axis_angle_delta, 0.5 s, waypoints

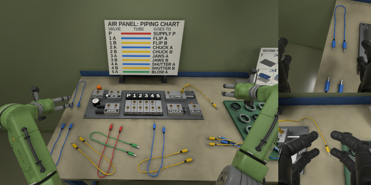R 579 -436 177, 77 0 -64, 1 -100 0, 21, tips 18 -18 147, 18 19 146, -18 19 146, -18 -18 147. L 539 419 121, 75 15 -64, 20 -98 0, 126, tips 18 74 147, 18 -74 147, -18 -74 147, -18 74 147. Base. Head 0 46. Camera 112 0 636, 70 0 -72, 0 -100 0

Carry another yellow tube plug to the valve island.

right position: 0.6 1.0 -1.7; rotation: -0.69 0.26 0.68 34.0; gripper: 2.1; thumb: 0.0 0.0 0.0; index: 0.0 -0.1 0.0; middle: 0.0 0.0 0.0
left position: 0.1 0.0 -0.1; rotation: 0.07 1.00 -0.02 0.1; thumb: 0.0 0.0 0.0; index: 0.0 0.0 0.0; middle: 0.0 0.0 0.0; ring: 0.0 0.0 0.0
